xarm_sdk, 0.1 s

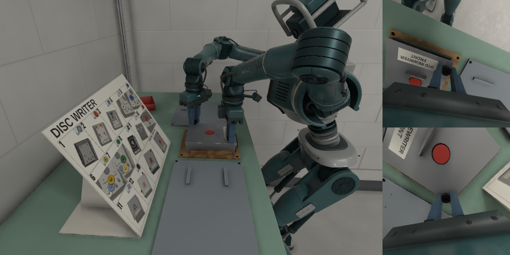R 451 75 58, 1 0 -100, 63 77 1, 20. L 318 202 58, -1 0 -100, -14 99 0, 21. Base. Camera 385 914 448, 8 -89 -45, -100 -9 -1
right.set_servo_cartesian([451.5, 74.7, 57.6, 179.6, 0.2, 140.8])
right.set_gripper_position(158)
left.set_servo_cartesian([318.2, 202.3, 58.2, 179.9, -0.3, -171.7])
left.set_gripper_position(160)
base.move(0.0, 0.0, 0.0)

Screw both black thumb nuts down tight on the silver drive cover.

right.set_servo_cartesian([451.5, 74.7, 57.6, 179.6, 0.2, 113.8])
right.set_gripper_position(82)
left.set_servo_cartesian([318.2, 202.1, 58.2, 179.9, -0.3, -199.2])
left.set_gripper_position(84)
